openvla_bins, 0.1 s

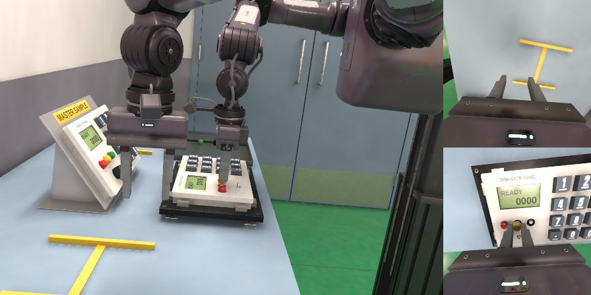R 4 61 861, -9 96 27, -1 -27 96, 16. L -114 64 573, -9 96 27, -99 -6 -12, 46. Base. Camera 378, 9 -96 -27

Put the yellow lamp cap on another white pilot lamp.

128 129 128 128 128 128 1 128 128 128 128 128 128 107 128 128 128
